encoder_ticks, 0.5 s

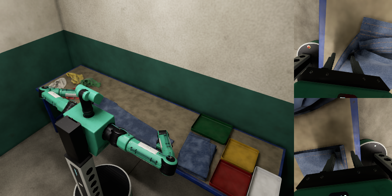R joints 65 92 -88 129 76 -72 -51, 360 -444 31, 0 0 -100, -100 -1 0, 51. L joints 33 89 -53 127 76 -74 -50, 382 438 34, 0 0 -100, 100 0 0, 50. Torso joints 602. Base. Camera -583 -945 1470, 64 44 -63, 57 -82 0
2787,3095,1047,3516,2907,1231,1467,51,2421,3055,1441,3492,2912,1203,1480,50,602,0,0,2048

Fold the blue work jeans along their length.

2798,3138,1073,3558,2936,1205,1460,51,2426,3110,1452,3538,2948,1210,1482,50,602,0,0,2048
